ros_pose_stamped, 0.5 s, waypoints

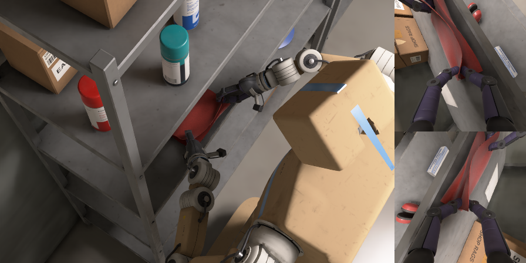R 401 -196 980, 60 49 -63, 49 39 77, 0, tips 0 -2 145, 0 9 147. L 413 -29 980, 58 -52 -63, -47 43 -77, 0, tips 0 7 146, 0 -8 148. Camera 8 523 2578, 23 -34 -91, -83 -56 0
right_pose: {position: {x: 0.4009, y: -0.1956, z: 0.9801}, orientation: {x: 0.391, y: 0.815, z: 0.387, w: 0.184}}
right_gripper: {position: 0.0000}
right_thumb: {thumb_x: 0.0000, thumb_y: -0.0018, thumb_z: 0.1455}
right_index: {index_x: 0.0000, index_y: 0.0086, index_z: 0.1465}
left_pose: {position: {x: 0.4127, y: -0.0288, z: 0.9800}, orientation: {x: -0.366, y: 0.826, z: -0.390, w: 0.177}}
left_gripper: {position: 0.0000}
left_thumb: {thumb_x: 0.0000, thumb_y: 0.0068, thumb_z: 0.1461}
left_index: {index_x: 0.0000, index_y: -0.0076, index_z: 0.1483}

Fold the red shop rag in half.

right_pose: {position: {x: 0.4131, y: -0.1962, z: 1.0049}, orientation: {x: 0.383, y: 0.798, z: 0.421, w: 0.200}}
right_thumb: {thumb_x: 0.0000, thumb_y: 0.0232, thumb_z: 0.1294}
right_index: {index_x: 0.0000, index_y: -0.0281, index_z: 0.1212}
left_pose: {position: {x: 0.4237, y: -0.0292, z: 1.0045}, orientation: {x: -0.359, y: 0.809, z: -0.425, w: 0.191}}
left_gripper: {position: 0.0004}
left_thumb: {thumb_x: 0.0000, thumb_y: -0.0212, thumb_z: 0.1295}
left_index: {index_x: 0.0000, index_y: 0.0336, index_z: 0.1191}
